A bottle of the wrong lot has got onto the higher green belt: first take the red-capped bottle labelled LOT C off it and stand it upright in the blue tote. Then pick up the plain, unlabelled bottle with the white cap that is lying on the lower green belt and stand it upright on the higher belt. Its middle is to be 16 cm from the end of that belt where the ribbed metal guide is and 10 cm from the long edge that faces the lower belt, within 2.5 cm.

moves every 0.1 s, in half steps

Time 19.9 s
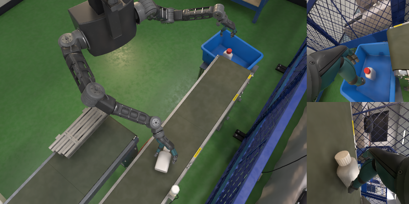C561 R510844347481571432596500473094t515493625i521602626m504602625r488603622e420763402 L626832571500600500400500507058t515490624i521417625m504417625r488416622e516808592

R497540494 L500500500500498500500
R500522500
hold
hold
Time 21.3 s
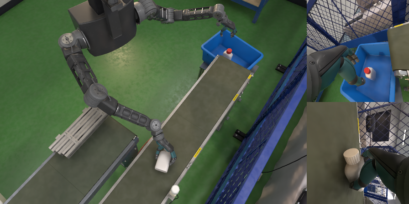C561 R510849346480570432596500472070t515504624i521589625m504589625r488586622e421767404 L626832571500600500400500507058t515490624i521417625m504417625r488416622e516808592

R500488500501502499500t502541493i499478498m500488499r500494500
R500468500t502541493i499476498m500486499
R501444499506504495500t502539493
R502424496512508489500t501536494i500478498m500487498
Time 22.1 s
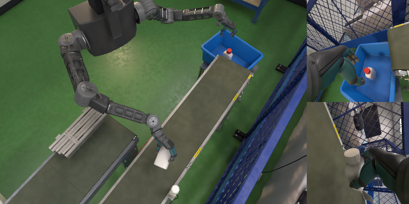C561 R510826346486583446591490461068t516505624i521588625m504588625r487584622e412753398 L626832571500600500400500507058t515490624i521417625m504417625r488416622e516808592

R483420500525518474500
R470430501525518474500t499529497m500490499
R458444502526518475500
R447456506526518475500 L500500500
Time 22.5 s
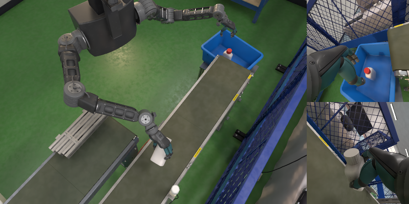C561 R505812346496593462583482447068t515505624i521588625m504588625r487584621e400747394 L626832571500600500400500507058t515490624i521417625m504417625r488416622e516808592

R439464508525518474500
R428474511525518474500t501532496i499483499
R418484512525518474500
R410492513526518475500
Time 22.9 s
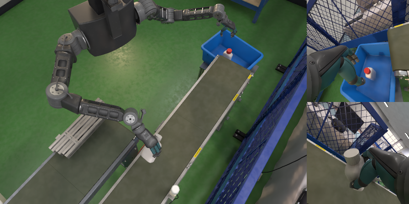C561 R491806349510597479572478434068t515505624i521588625m504588625r487584621e380746392 L626832571500600500400500507058t515490624i521417625m504417625r488416622e516808592

R406498514525518477500
R405498516523518475500
R405498516525518474500
R405500516525518474500
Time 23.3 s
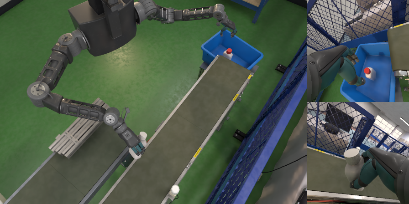C561 R473805353526596493559479422068t515505624i521588625m504588625r487584621e358749395 L626832571500600500400500507058t515490624i521417625m504417625r488416622e516808592

R405500516526516475500
R405500516526516475500
R405498516525518474500
R405500516525518474500
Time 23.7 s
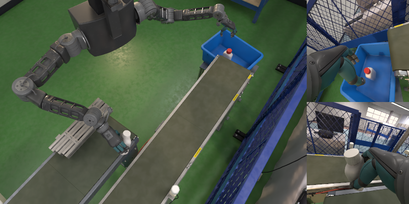C561 R454805356543590505545484412068t515505624i521588625m504588625r487584621e337751404 L626832571500600500400500507058t515490624i521417625m504417625r488416622e516808592

R405500516525518474500
R405500516526518475500
R406510517526518475500
R409524517523516475500
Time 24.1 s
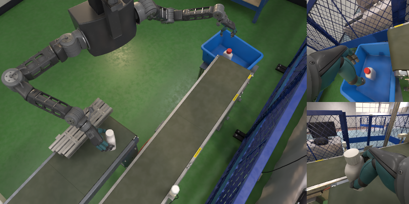C561 R436805360559579514531493405068t515505624i521588625m504588625r487584621e320752419 L626832571500600500400500507058t515490624i521417625m504417625r488416622e516808592

R425544513519514479500
R450560508513508488500
R474564505507504493500
R491552503
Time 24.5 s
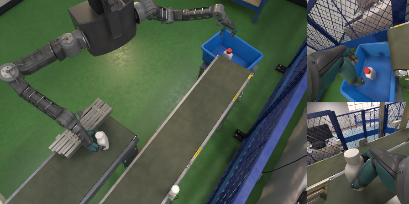C561 R424815362568571517524500403068t515505624i521588625m504588625r487584621e315753426 L626832571500600500400500507058t515490624i521417625m504417625r488416622e516808592

R499534501
hold
hold
hold
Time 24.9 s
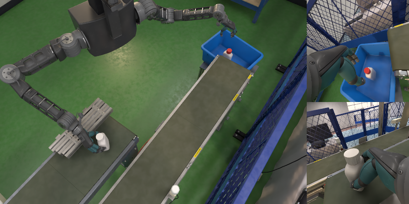C561 R424819362569571517524500403068t515505624i521588625m504588625r487584621e315753425 L626832571500600500400500507058t515490624i521417625m504417625r488416622e516808592

R500500500
R500504500
R500508500
R500512500
R500512500
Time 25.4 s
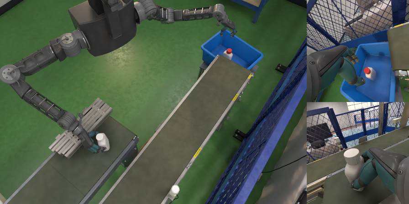C561 R424821362569571517524500403068t515505624i521588625m504588625r487584621e316753424 L626832571500600500400500507058t515490624i521417625m504417625r488416622e516808592

R500512500
R500510500
R500510500
R500500500
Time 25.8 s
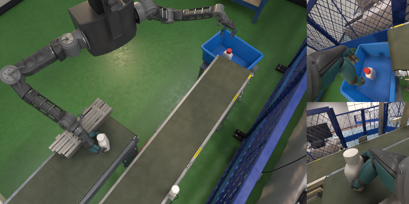C561 R425822362569571517524499403068t516505624i521588625m504588625r488584621e316753424 L626832571500600500400500507058t515490624i521417625m504417625r488416622e516808592

R499498501
hold
R500500500
hold
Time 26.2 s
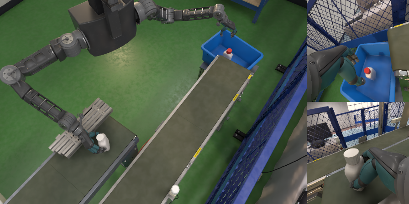C561 R424822362568571517524500403068t515505624i521588625m504588625r487584621e316753424 L626832571500600500400500507058t515490624i521417625m504417625r488416622e516808592

hold
Rt500520499i499489500m500494499r501498500
Rt500503500i500498500m500499500r500499500
Rt500498500i500502500m500502500r500502500
Rt500496500i500504500m500504500r500504500
Rt500493500i500508500m500508500r500512500
Rt500487499i500513500m500513500r500517500
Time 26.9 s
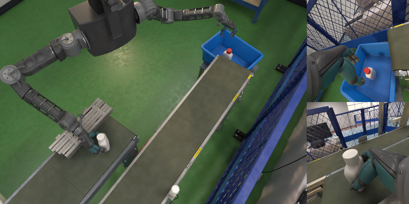C561 R424822362569571517524500403081t515498624i521595625m504594625r487592622e316753424 L626832571500600500400500507058t515490624i521417625m504417625r488416622e516808592

Rt500491500i500510500m500510500
Rt500496500i500504500m500505500r500507500
hold
hold
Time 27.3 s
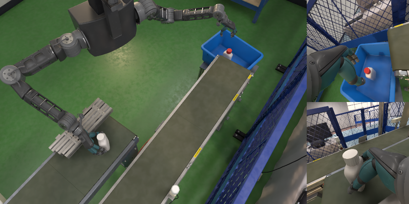C561 R424822362569571517524500403095t515491624i521602626m504602625r487603622e316753424 L626832571500600500400500507058t515490624i521417625m504417625r488416622e516808592

R496494498
R482482495
R466466491
R452450487
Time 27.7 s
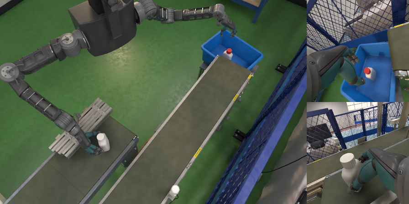C561 R420817360569571517524500403095t515491624i521601626m504602626r487603622e314752427 L626832571500600500400500507058t515490624i521417625m504417625r488416622e516808592

R447434487
R448418489
R458412490
R468418492
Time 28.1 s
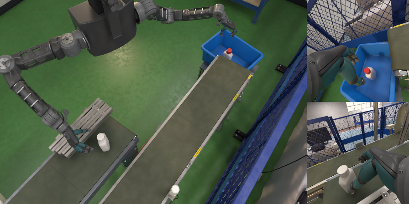C561 R410801358568571517524500403095t515491624i521602626m504602626r487603622e309750436 L626832571500600500400500507058t515490624i521417625m504417625r488416622e516808592

R478432494e488502522
R486450497e492506515
R492466497
R496484498
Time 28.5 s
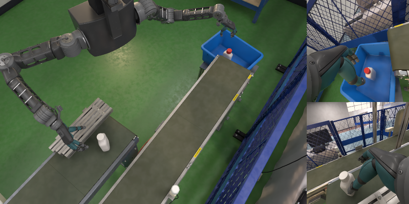C561 R407792358568571517524500403095t515491624i521602626m504602626r487603622e307750440 L626832571500600500400500507058t515490624i521417625m504417625r488416622e516808592

R499494499
hold
hold
hold
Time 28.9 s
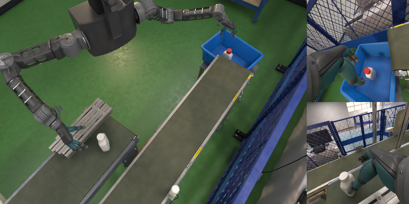C561 R407792357568571517524500403095t515491624i521602626m504602626r487603622e307750440 L626832571500600500400500507058t515490624i521417625m504417625r488416622e516808592

hold
hold
hold
hold
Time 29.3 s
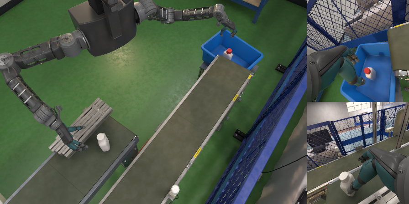C561 R407792357568571517524500403095t515491624i521602626m504602626r487603622e307750440 L626832571500600500400500507058t515490624i521417625m504417625r488416622e516808592

done
